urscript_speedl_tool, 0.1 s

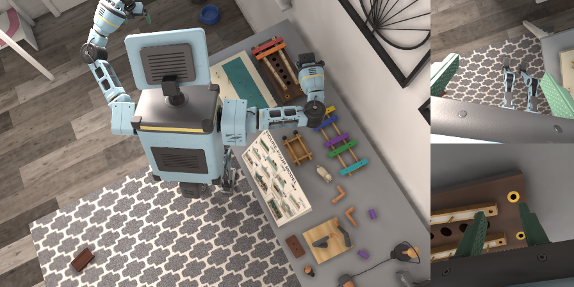R 240 1807 905, 0 100 0, 43 0 -90, 43. L -582 1518 1136, 0 100 0, 100 0 -9, 110. Base. Camera 1926, -12 95 30, 99 12 0

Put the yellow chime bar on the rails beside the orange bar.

speedl(in_tool([0.050, 0.226, 0.034, 0.00, 0.00, 0.00]), a=5) # right
rq_move(154) # right
speedl(in_tool([0.000, 0.000, 0.000, 0.00, 0.00, 0.00]), a=5) # left
rq_move(0) # left
set_base([0.000, 0.000, 0.00])
